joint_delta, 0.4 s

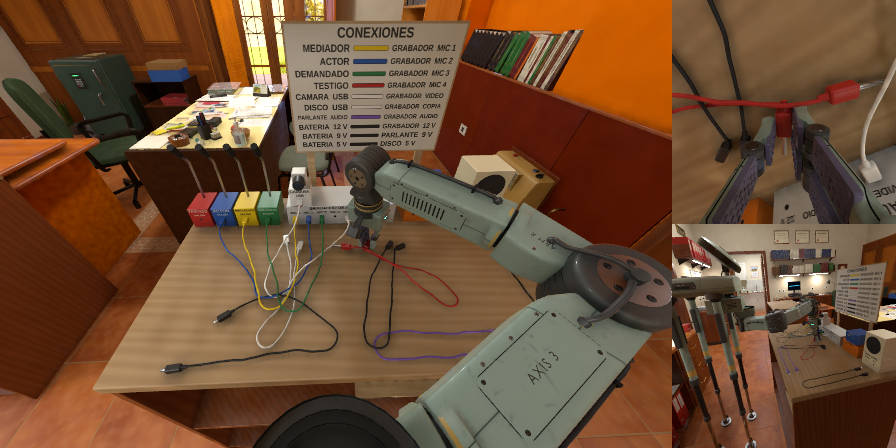R joints 67 100 -82 114 91 -91 80, 702 -88 37, 17 -11 -98, 53 85 0, 14. Torso joints 616. Base. Head 0 41. Camera 240 0 504, 75 0 -66, 0 -100 0

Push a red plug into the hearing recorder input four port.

R478508533464520487385495
